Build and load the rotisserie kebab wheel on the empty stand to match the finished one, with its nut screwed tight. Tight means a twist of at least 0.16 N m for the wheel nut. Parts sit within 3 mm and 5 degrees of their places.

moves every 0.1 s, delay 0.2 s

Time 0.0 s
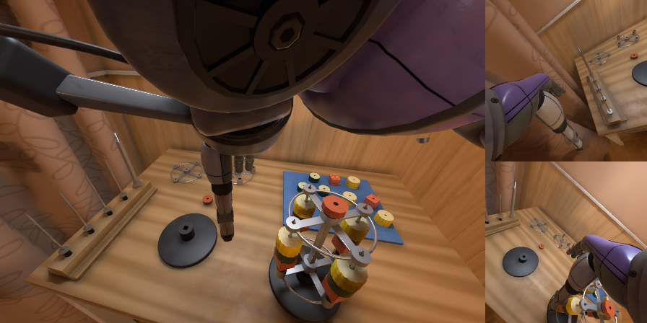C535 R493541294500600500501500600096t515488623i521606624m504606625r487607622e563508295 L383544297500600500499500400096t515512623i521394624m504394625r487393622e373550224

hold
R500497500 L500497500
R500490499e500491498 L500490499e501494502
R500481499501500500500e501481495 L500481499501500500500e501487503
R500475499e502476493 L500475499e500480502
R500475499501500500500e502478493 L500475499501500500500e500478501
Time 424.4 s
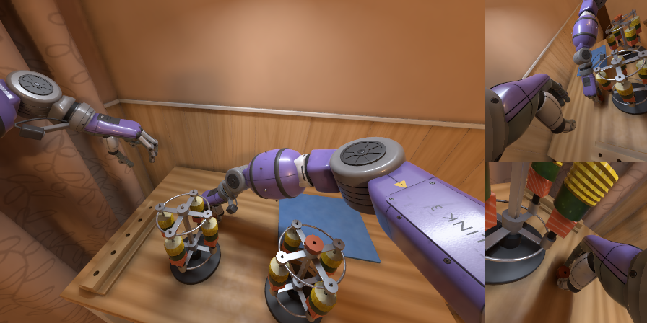C535 R474629347500600500404500528014t515526624i515567625m507543567r490541559e550546304 L432569349510599513408514464039t515480624i524426625m507426625r490460566e387520266

R500489501
R500486500m500501498r500501499
R500480500
R500476500e503481500
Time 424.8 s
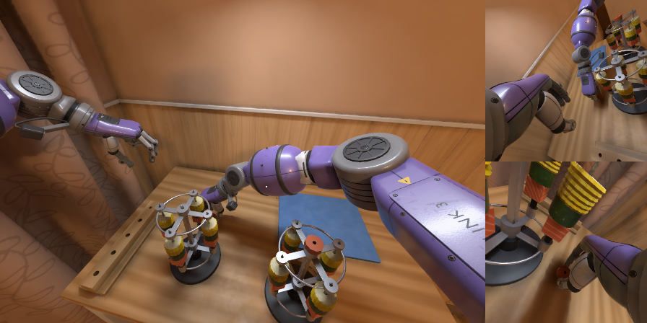C535 R474625347500600501404500528014t515526624i515567625m507544564r490542557e551543304 L432569349510599513408514464039t515480624i524426625m507426625r490460566e387520266

R500471501e503478500
R500466501e505477499
R500466500499500500500e505478499
R500465501e504478498
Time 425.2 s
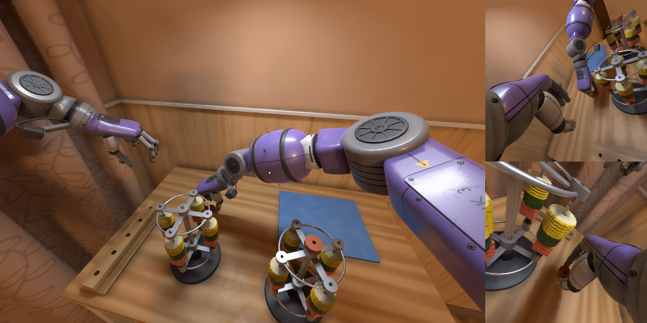C535 R474612348500600501404500528014t515526624i515567625m507545563r490542556e553534304 L432569349510599513408514464039t515480624i524426625m507426625r490460566e387520266

R500467500
R499465501
R499467500
R499466500
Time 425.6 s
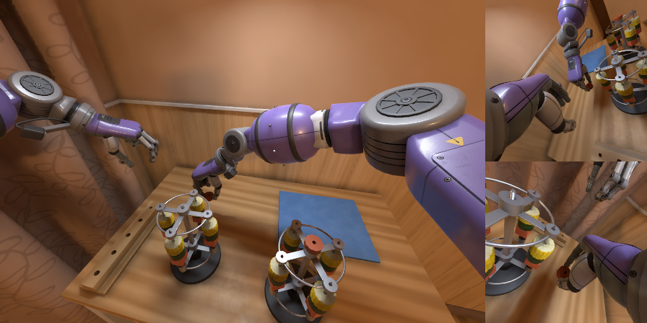C535 R474597348500600500404500528014t515526624i515567625m507545563r490542556e555525303 L432569349510599513408514464039t515480624i524426625m507426625r490460566e387520266

R500466501e502480496
R502466501e502481495
R501466498500499500500e503483495
R499466493500498500500e503483495
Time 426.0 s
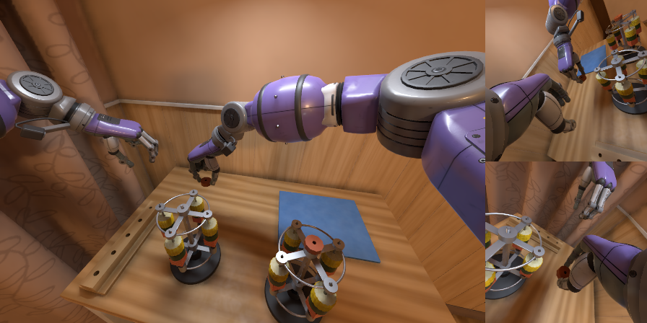C535 R474582348500600500404500528014t515526624i515567625m507545563r490542556e556517301 L432569349510599512408514464039t515480624i524426625m507426625r490460566e387520266

R496476484499495500500e503486496
R493482477500492500500
R492489471500491500500
R492495468500491500500
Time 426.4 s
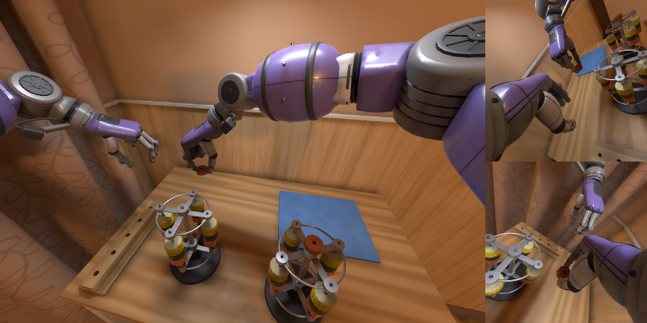C535 R473571342500600500402500521014t515526624i515567625m507545563r490542556e558510299 L432569349510599513408514464039t515480624i524426625m507426625r490460566e387520266

R493498468500491500500
R493498469499491500500e502493497
R494500473499493500500
R495503478500496500500
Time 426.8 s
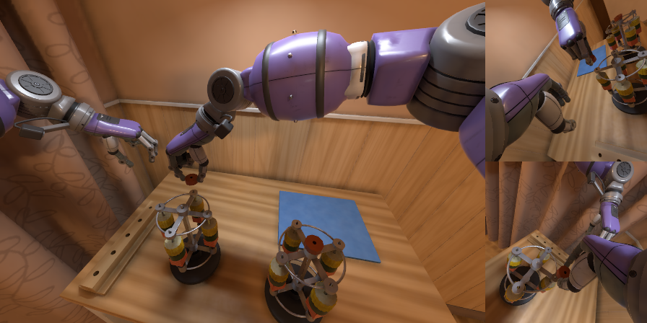C535 R469569327500600500400500508014t515526624i515567625m507545563r490542556e559507297 L432569349510599513408514464039t515480624i524426625m507426625r490460566e387520266

R495504481
R496505485
R497504488499500500500
R499503491
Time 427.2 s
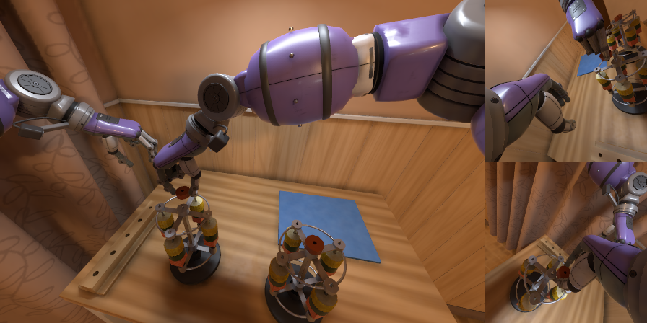C535 R467570319500600501400500504014t515526624i515567625m507545563r490542556e559504296 L432568348510599513408514464039t515480624i524426625m507426625r490460566e387520266

R500503495
hold
hold
hold
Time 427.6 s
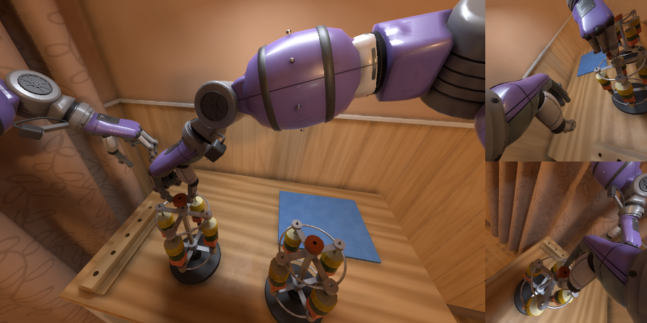C535 R467571316500600500400500504014t515526624i515567625m507545563r490542556e559504296 L432568348510599513408514464039t515480624i524426625m507426625r490460566e387520266

hold
R499501500
R499502500
R499502500
R500502500
R500502500
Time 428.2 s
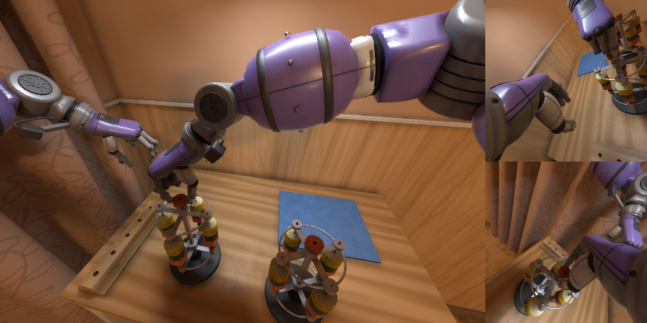C535 R467572316500600500400500504014t515526624i515567625m507545563r490542556e559504296 L432568348510599513408514464039t515480624i524426625m507426625r490460566e387520266

R500502500
hold
R500501500
R500501500
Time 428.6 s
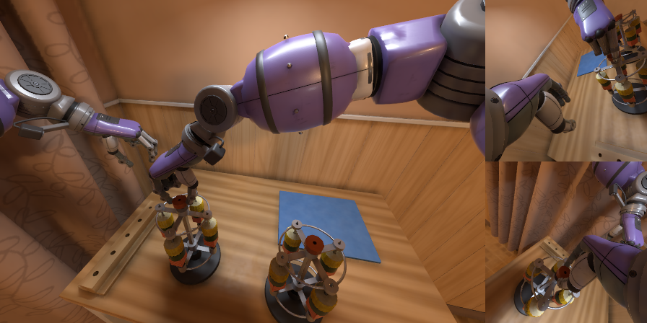C535 R467573316500600500400500504014t515526624i515567625m507545563r490542556e559504297 L432568348510599513408514464039t515480624i524426625m507426625r490460566e387520266

R500501500
R500501500
R500501500
R500501500
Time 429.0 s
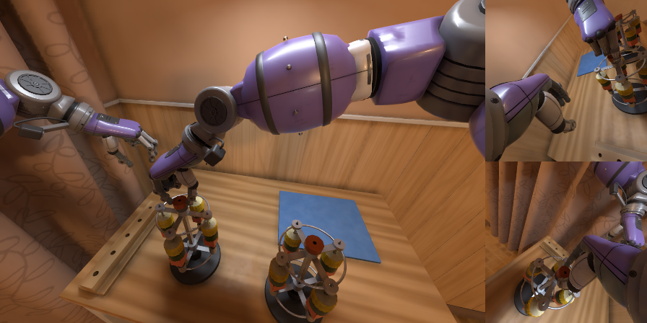C535 R467573316500600500400500504014t515526624i515567625m507545563r490542556e559505297 L432568348510599513408514464039t515480624i524426625m507426625r490460566e387520266

R500501500
R500501500
R500501500
R500501500
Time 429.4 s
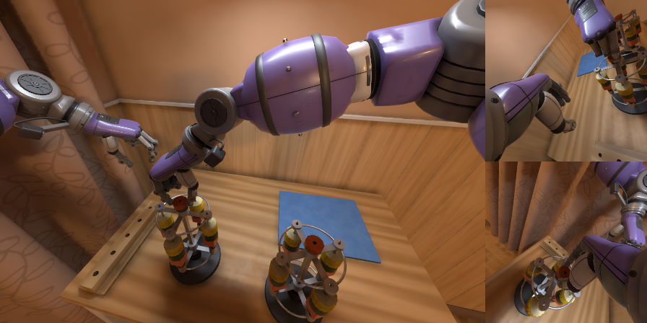C535 R467574316500600500400500504014t515526624i515567625m507545563r490542556e559505297 L432568348510599513408514464039t515480624i524426625m507426625r490460566e387520266

R500501500
R500502500
hold
R500500500
hold
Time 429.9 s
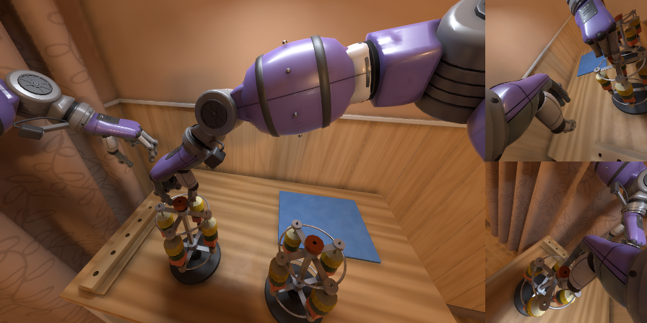C535 R466574316500600500400500504014t515526624i515567625m507545563r490542556e559505297 L432568348510599513408514464039t515480624i524426625m507426625r490460566e387520266

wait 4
Rt501505499i501495499m500500501r500500501
Rt500497500i500503500m500500502r500499502
Rt499496500i501505500m500500503
Rt493497500i506503500m500500503r500499502
Rt487501500i513499500r500500502
Rt484506500i516493500m500500502r500500502
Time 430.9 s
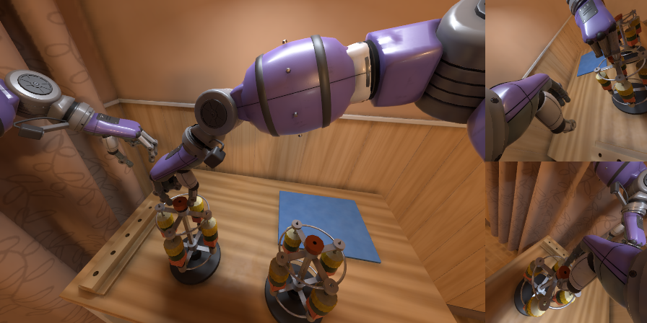C535 R466574316500600500400500504018t515524624i515570625m507544565r490541558e559505297 L432568348510599513408514464039t515480624i524426625m507426625r490460566e387520266

Rt488509500i512492500r500500502
Rt496509500i504492500
Rt503509500i497491499m500500501r500500501
Rt507509499i494491498
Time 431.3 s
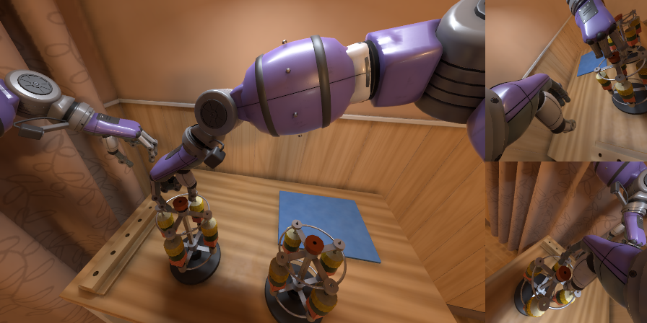C535 R466574316500600500400500504010t497529625i533565625m507544568r490541561e559505297 L432568348510599513408514464039t515480624i524426625m507426625r490460566e387520266

Rt508506500m500500501r500500501
Ri495494498
Rt508504500i494495498m500500501
Rt509504499i493496498
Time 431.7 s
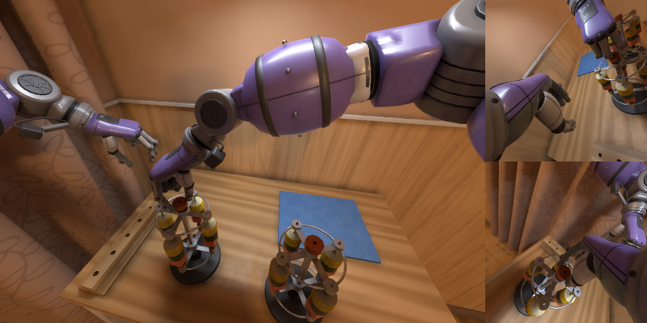C535 R466574316500600500400500504005t500533624i531561625m507544569r490541562e558505297 L432568348510599513408514464039t515480624i524426625m507426625r490460566e387520266

R501500501t511504499i493496498
Rt512505498i493495497
Rt512506498i493494498
Rt511508498i494493498
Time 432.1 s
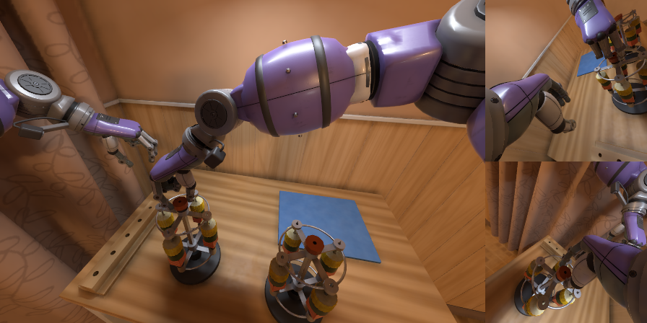C535 R467574317500600500400500504010t503529625i525565626m507544570r490541562e559505297 L432568348510599513408514464039t515480624i524426625m507426625r490460566e387520266

Rt509509498i495492498
Rt504500500i496500500
Rt502497500i498503500r500500501
Rt501496500i500504500
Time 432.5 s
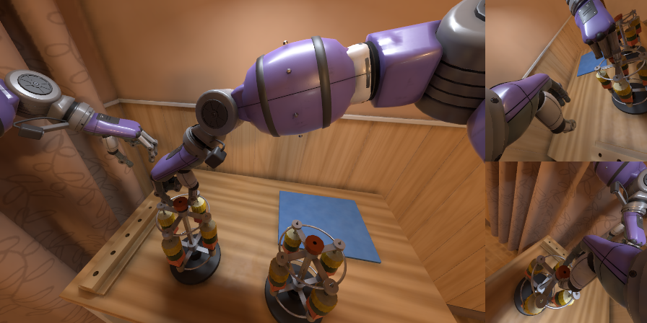C535 R467574317500600500400500504015t514525625i516568625m507544570r490541562e559505297 L432568348510599513408514464039t515480624i524426625m507426625r490460566e387520266

Rt497498499i504503499
Rt489501500i510500500
Rt484505500i515495500
Rt485508500i514492500
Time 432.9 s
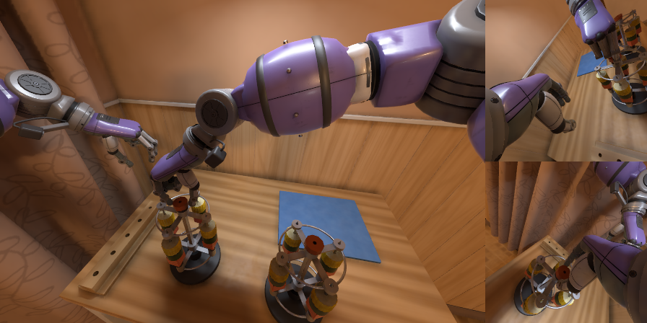C535 R467574317500600500400500504020t513522624i517571625m507544570r490541563e559505297 L432568348510599513408514464039t515480624i524426625m507426625r490460566e387520266

Rt493509499i508492499
Rt501509499i500492499
Rt506510500i495491499
Rt507508500i494491499
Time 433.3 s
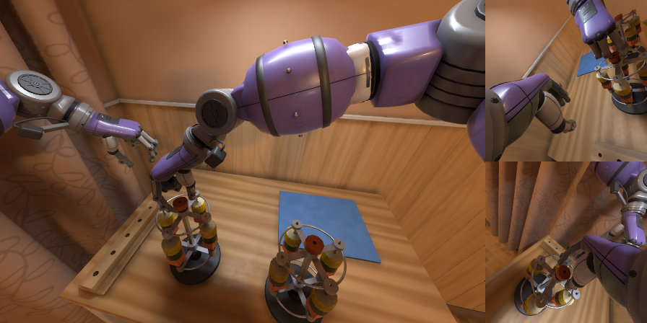C535 R467574317500600500400500504008t497531624i533563625m507544570r490541563e559505297 L432568348510599513408514464039t515480624i524426625m507426625r490460566e387520266

Rt507505500i495494498
Rt508504500i495495498
Rt509503500i494496498
R500500500t510504499i493496498
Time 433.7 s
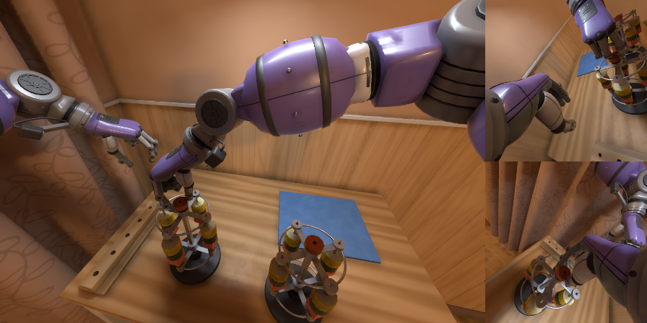C535 R467574317500600500400500504005t499533624i530561625m507544570r490541563e559505297 L432568348510599513408514464039t515480624i524426625m507426625r490460566e387520266

Rt512504499i493495498
Rt512505498i493495498
Rt512507498i493494498
Rt510508498i494493498
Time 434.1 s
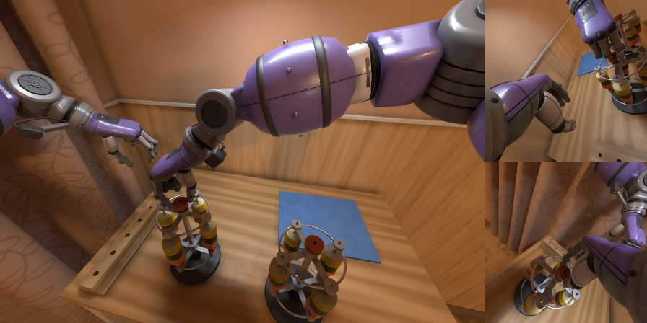C535 R467574317500600500400500504012t506528625i523566626m507544570r490541563e559505297 L432568348510599513408514464039t515480624i524426625m507426625r490460566e387520266

Rt508509498
Rt503498500i498502500
Rt501496500i499505500
Rt499496499i501504499
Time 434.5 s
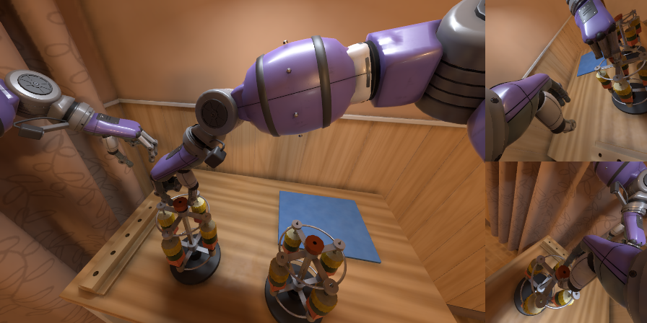C535 R467574317500600500400500504015t514526625i515567626m507544570r490541563e559505297 L432568348510599513408514464039t515480624i524426625m507426625r490460566e387520266

Rt493499499i507502499
Rt486503500i513497500
Rt484508500i516493500
Rt489509500i511492500
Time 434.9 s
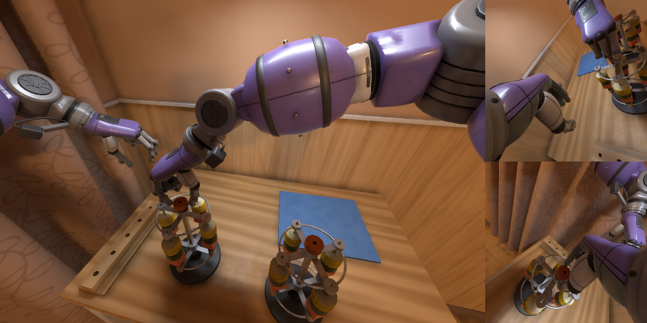C535 R467574317500600500400500504020t510522624i520571625m507544570r490541563e559505297 L432568348510599513408514464039t515480624i524426625m507426625r490460566e387520266

Rt497509500i503492500
Rt504509500i496491499
Rt508509499i494491498
Rt508505500
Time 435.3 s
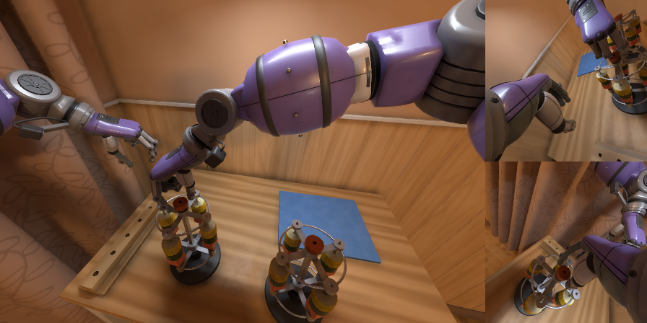C535 R467574317500600500400500504006t497532625i532562625m507544570r490541563e559505297 L432568348510599513408514464039t515480624i524426625m507426625r490460566e387520266

Rt508504500i495494499
Rt508504499i494495498
Rt510504499i493496498
Rt511504499i493496498
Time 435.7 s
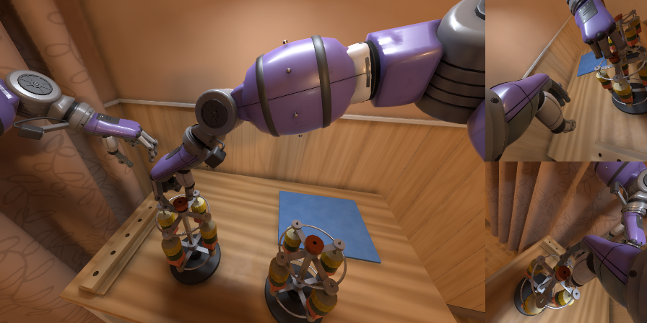C535 R467574316500600500400500504006t500532625i530562626m507544570r490541563e559505297 L432568348510599513408514464039t515480624i524426625m507426625r490460566e387520266

Rt512504499i493495498
R500500500t511506498i493494498
Rt511507498i494493498
Ri496493498
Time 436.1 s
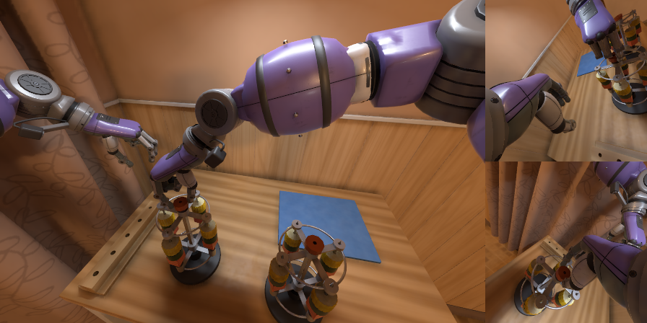C535 R467574317500600500400500504012t508527625i521566626m507544570r490541563e559505297 L432568348510599513408514464039t515480624i524426625m507426625r490460566e387520266

Rt504499500i497502500
Rt502496500i499505500
Rt501496500i500505500
Rt496497500i505503500
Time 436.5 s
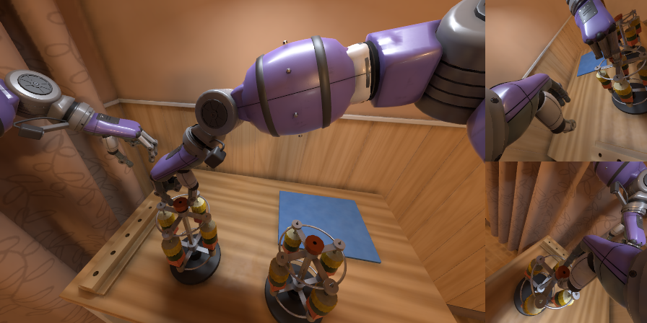C535 R467574317500600500400500504016t514525625i515568626m507544570r490541563e559505297 L432568348510599513408514464039t515480624i524426625m507426625r490460566e387520266

Rt488501500i511499500
Rt483506500i515494500
Rt485509500i513492500
Rt494509499i506492499
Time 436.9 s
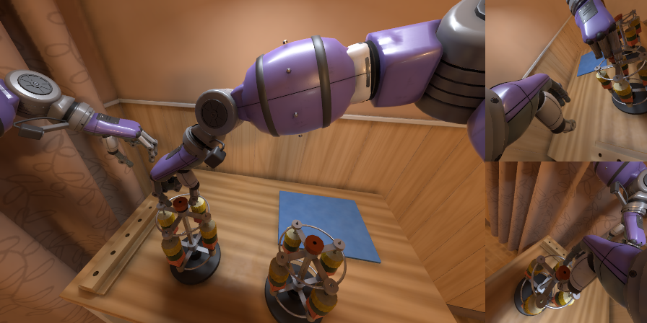C535 R467574317500600500400500504021t510522625i521572626m507544570r490541563e559505297 L432568348510599513408514464039t515480624i524426625m507426625r490460566e387520266

Rt502509500i498491499
Rt507510499i494490498
Rt508506500
Rt508505500i496494498
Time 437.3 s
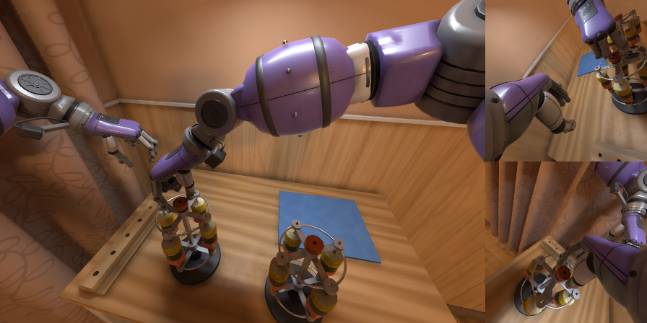C535 R467574317500600500400500504005t497532624i532562625m507544570r490541563e559505297 L432568348510599513408514464039t515480624i524426625m507426625r490460566e387520266

Rt509504500i495495498
Rt510504499i494496498
Rt511504499i493496498
Rt511505499i492495498
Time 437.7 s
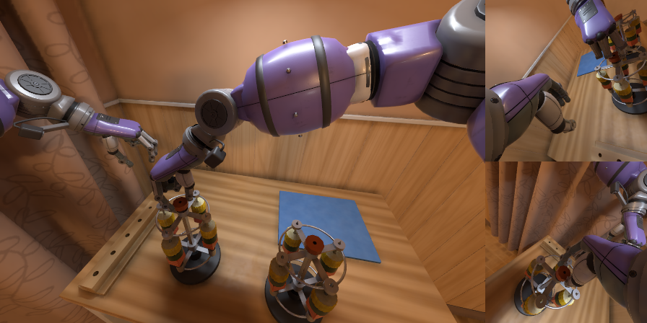C535 R467574316500600500400500504006t500532625i530562625m507544570r490541563e559505297 L432568348510599513408514464039t515480624i524426625m507426625r490460566e387520266

Rt511506498i492495498
Rt511507498i493494498
Ri495493498
Rt504500500i496501500
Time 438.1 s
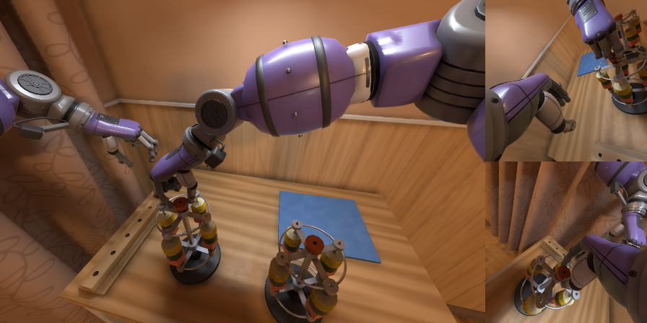C535 R467574317500600500400500504014t509527625i520567626m507544570r490541563e559505297 L432568348510599513408514464039t515480624i524426625m507426625r490460566e387520266

Rt502498500i498503500
Rt502496500i499505500
Rt499497499i503503499
Rt492500500i509500500
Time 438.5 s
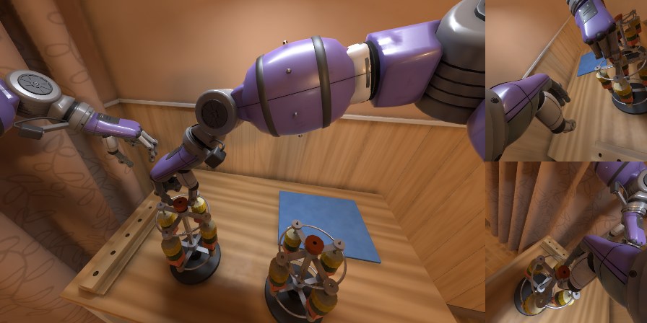C535 R467574316500600500400500504018t514524625i515570626m507544570r490541563e559505297 L432568348510599513408514464039t515480624i524426625m507426625r490460566e387520266

Rt485504500i514496500
Rt484508500i515493500
Rt490509500i509492500
Rt499509499i501492499
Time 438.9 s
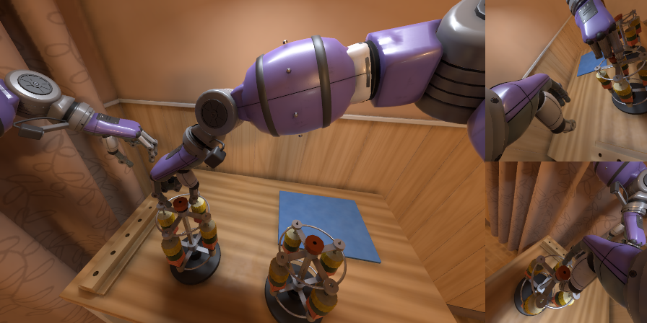C535 R467574317500600500400500504019t506523625i524570625m507544570r490541563e559505297 L432568348510599513408514464039t515480624i524426625m507426625r490460566e387520266

Rt506510499i496491498
Rt507509499i494491498
Rt507505500i495494499
Rt508504500
